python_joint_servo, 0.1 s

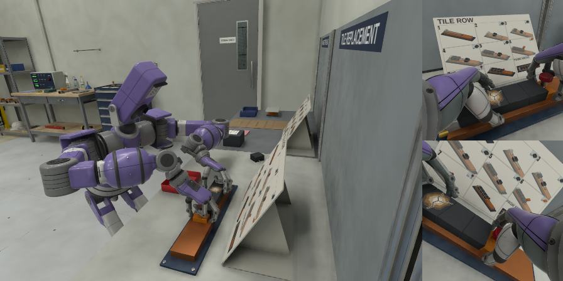R joints 137 36 -97 101 72 -62 50, 599 -56 46, 0 0 -100, 93 36 0, 60, tips 15 9 124, 24 84 125, 6 84 125, -10 40 66. L joints 118 51 -83 132 35 -78 113, 545 82 53, 32 -41 -85, -92 -35 -17, 68, tips 15 -5 124, 24 -88 126, 6 -88 125, -10 -40 66. Torso joints 291. Base. Camera 1081 -535 561, -62 70 -35, 76 65 -5
right.servo_j([2.383, 0.632, -1.699, 1.758, 1.248, -1.077, 0.873])
right.gripper.move(0.060)
right.move_thumb(0.015, 0.009, 0.124)
right.move_index(0.024, 0.084, 0.125)
right.move_middle(0.006, 0.084, 0.125)
right.move_ring(-0.010, 0.040, 0.066)
left.servo_j([2.057, 0.886, -1.445, 2.299, 0.615, -1.367, 1.976])
left.gripper.move(0.068)
left.move_thumb(0.015, -0.005, 0.124)
left.move_index(0.024, -0.088, 0.126)
left.move_middle(0.006, -0.088, 0.125)
left.move_ring(-0.010, -0.040, 0.066)
torso.move(0.291)
base.move(0.000, 0.000, 0.000)

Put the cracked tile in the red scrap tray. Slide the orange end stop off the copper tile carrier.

right.servo_j([2.382, 0.632, -1.700, 1.758, 1.248, -1.075, 0.871])
right.gripper.move(0.057)
right.move_thumb(0.015, 0.012, 0.124)
right.move_index(0.024, 0.082, 0.125)
right.move_middle(0.006, 0.082, 0.125)
right.move_ring(-0.010, 0.040, 0.065)
left.servo_j([2.057, 0.886, -1.445, 2.299, 0.613, -1.367, 1.976])
left.gripper.move(0.066)
left.move_thumb(0.015, -0.008, 0.124)
left.move_index(0.024, -0.087, 0.126)
left.move_middle(0.006, -0.086, 0.125)
left.move_ring(-0.010, -0.040, 0.067)
